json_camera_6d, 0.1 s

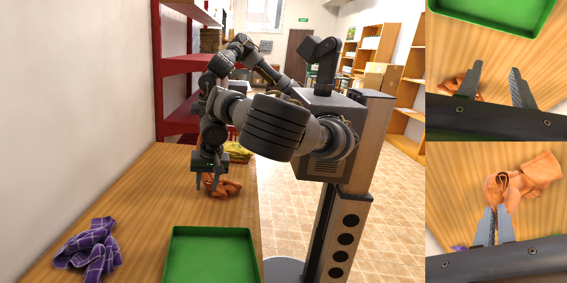R -42 -45 1081, -11 93 36, 99 14 -8, 7. L -19 140 797, -11 84 54, -99 -7 -9, 40. Base. Camera 1414, 4 -93 -36
{"right": {"position": [-0.042, -0.045, 1.081], "rotation": [0.125, -0.349, 0.929, 0.987, 0.144, -0.078], "gripper": 0.007}, "left": {"position": [-0.019, 0.140, 0.797], "rotation": [0.036, 0.545, -0.838, -0.993, -0.072, -0.089], "gripper": 0.040}, "base": [0.000, 0.000, 0.000]}

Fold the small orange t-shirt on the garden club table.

{"right": {"position": [-0.071, -0.022, 1.093], "rotation": [0.125, -0.350, 0.929, 0.980, 0.192, -0.059], "gripper": 0.007}, "left": {"position": [-0.019, 0.140, 0.797], "rotation": [0.036, 0.545, -0.837, -0.993, -0.071, -0.089], "gripper": 0.040}, "base": [0.000, 0.000, 0.000]}
